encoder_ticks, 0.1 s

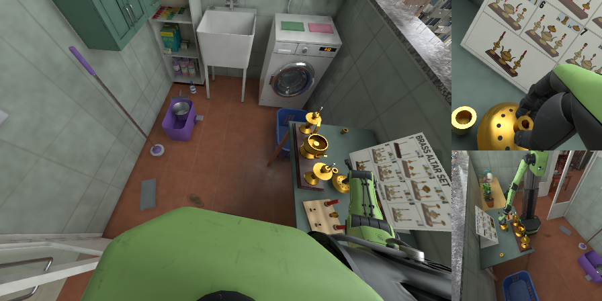R joints 16 34 45 -44 75, 462 -576 112, 13 3 -99, 23 -97 0, 15, tips 15 31 124, 25 60 125, 6 61 125, -10 41 58. Torso joints 852. Base. Camera 114 11 888, 47 9 -88, 18 -98 0
2228,2435,2558,1549,2901,15,15,31,124,25,60,125,6,61,125,-10,41,58,852,0,0,2048

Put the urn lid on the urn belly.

2209,2445,2624,1482,2935,0,18,59,112,21,44,119,6,47,118,-10,41,58,852,0,0,2048
